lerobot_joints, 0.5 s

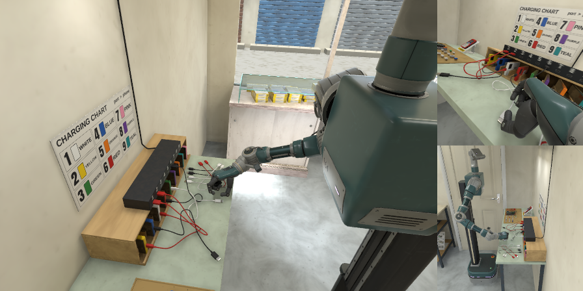R joints -28 38 10 84 -57 46 101, 355 -323 31, 24 49 -84, 87 28 41, 13, tips 17 27 106, 17 67 108, 6 43 74, -10 40 66, -22 39 59. Torso joints 904. Base. Camera 285 386 731, 8 -84 -54, -99 -12 3
{"j1.pos": -27.8, "j2.pos": 38.4, "j3.pos": 10.1, "j4.pos": 83.7, "j5.pos": -57.3, "j6.pos": 46.0, "j7.pos": 100.7, "grip.pos": 14, "thumb_x.pos": 17.4, "thumb_y.pos": 26.7, "thumb_z.pos": 106.1, "index_x.pos": 17.4, "index_y.pos": 66.7, "index_z.pos": 108.1, "middle_x.pos": 6.4, "middle_y.pos": 43.5, "middle_z.pos": 74.4, "ring_x.pos": -10.0, "ring_y.pos": 40.3, "ring_z.pos": 66.3, "little_x.pos": -21.7, "little_y.pos": 39.0, "little_z.pos": 59.1, "t1.pos": 904.0, "forward.pos": 0.0, "left.pos": 0.0, "turn_left.pos": 0.0}

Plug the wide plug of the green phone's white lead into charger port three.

{"j1.pos": -8.7, "j2.pos": 52.1, "j3.pos": -9.4, "j4.pos": 77.5, "j5.pos": -70.2, "j6.pos": 64.8, "j7.pos": 100.9, "grip.pos": 14, "thumb_x.pos": 17.4, "thumb_y.pos": 26.5, "thumb_z.pos": 106.2, "index_x.pos": 17.4, "index_y.pos": 66.1, "index_z.pos": 107.2, "middle_x.pos": 6.3, "middle_y.pos": 43.8, "middle_z.pos": 74.3, "ring_x.pos": -10.0, "ring_y.pos": 40.0, "ring_z.pos": 65.7, "little_x.pos": -21.5, "little_y.pos": 39.0, "little_z.pos": 59.1, "t1.pos": 902.9, "forward.pos": 0.0, "left.pos": 0.0, "turn_left.pos": 0.0}
